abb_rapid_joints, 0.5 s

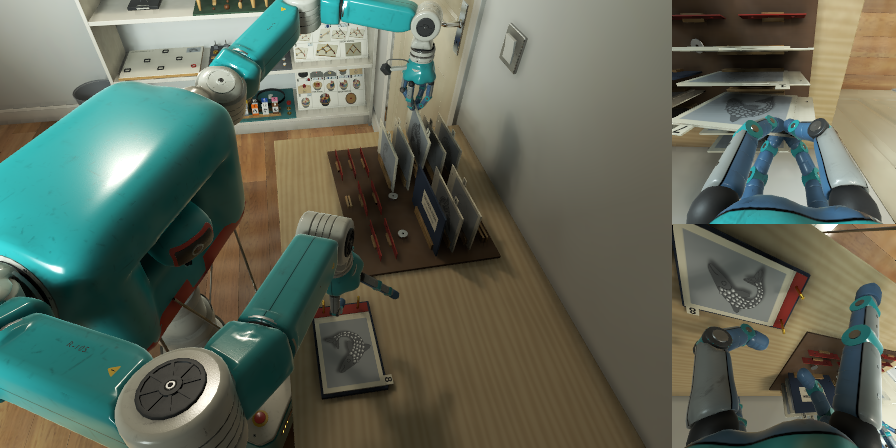R joints 102 30 -85 102 96 -61 -2, 397 49 898, 5 29 -95, -9 95 29, 46, tips 0 -30 113, 89 0 115, 0 30 114, -91 0 113. L joints 73 102 -77 81 107 -85 -22, 396 629 938, 0 0 -100, -96 28 0, 3, tips 0 8 122, 8 0 123, 0 -8 123, -8 0 122. Torso joints 362. Base. Camera 526 -369 1549, -22 64 -74, 94 33 0
T_ROB_R: MoveAbsJ [102.1,30.3,-85.3,102.3,95.7,-60.6,-2.3], vmax, fine, tool0;
T_ROB_R: g_MoveTo 46.2;
T_ROB_R: Set_thumb [0.0,-29.5,112.6];
T_ROB_R: Set_index [89.0,0.0,114.7];
T_ROB_R: Set_middle [0.0,30.0,113.6];
T_ROB_R: Set_ring [-91.4,0.0,112.8];
T_ROB_L: MoveAbsJ [73.5,102.5,-76.7,81.0,106.9,-84.5,-21.6], vmax, fine, tool0;
T_ROB_L: g_MoveTo 2.6;
T_ROB_L: Set_thumb [0.0,7.8,122.0];
T_ROB_L: Set_index [8.0,0.0,123.0];
T_ROB_L: Set_middle [0.0,-8.1,123.2];
T_ROB_L: Set_ring [-8.4,0.0,121.6];
Set_torso [361.8];
Set_base [0.0,0.0,0.0];

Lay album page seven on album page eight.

T_ROB_R: MoveAbsJ [100.0,47.9,-79.8,119.5,75.8,-48.0,44.6], vmax, fine, tool0;
T_ROB_R: g_MoveTo 126.1;
T_ROB_R: Set_thumb [0.0,-71.1,123.8];
T_ROB_R: Set_index [94.6,0.0,110.4];
T_ROB_R: Set_middle [0.0,72.7,123.3];
T_ROB_R: Set_ring [-95.8,0.0,109.1];
T_ROB_L: MoveAbsJ [85.6,101.0,-70.2,76.6,106.1,-104.8,-17.7], vmax, fine, tool0;
T_ROB_L: g_MoveTo 0.0;
T_ROB_L: Set_thumb [0.0,-14.4,105.3];
T_ROB_L: Set_index [-24.6,0.0,94.0];
T_ROB_L: Set_middle [0.0,25.2,93.9];
T_ROB_L: Set_ring [21.3,0.0,96.8];
Set_base [-0.1,0.0,0.0];
